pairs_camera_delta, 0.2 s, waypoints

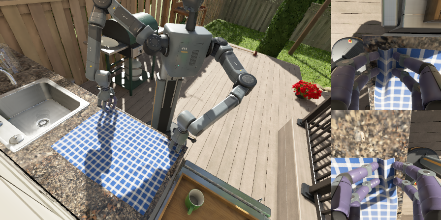R -422 -18 1151, -14 71 69, 50 -55 67, 33, tips 22 -26 176, 22 26 176, -22 27 176, -22 -25 176. L 71 237 993, -14 71 69, -50 55 -67, 29, tips 22 24 175, 22 -24 175, -22 -25 176, -22 24 175. Camera 864, 14 -71 -69

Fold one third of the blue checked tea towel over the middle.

R: position x=-3 y=+4 z=-1 rotation rx=+0.1 ry=+0.1 rz=+0.0 grip=-10 thumb thumb_x=+0 thumb_y=+4 thumb_z=+0 index index_x=+0 index_y=-6 index_z=+0 middle middle_x=+0 middle_y=-6 middle_z=+0 ring ring_x=+0 ring_y=+5 ring_z=+0 | L: position x=-3 y=+3 z=+0 rotation rx=+0.3 ry=+0.1 rz=+0.0 grip=-6 thumb thumb_x=+0 thumb_y=-3 thumb_z=+1 index index_x=+0 index_y=+4 index_z=+1 middle middle_x=+0 middle_y=+4 middle_z=+1 ring ring_x=+0 ring_y=-3 ring_z=+1
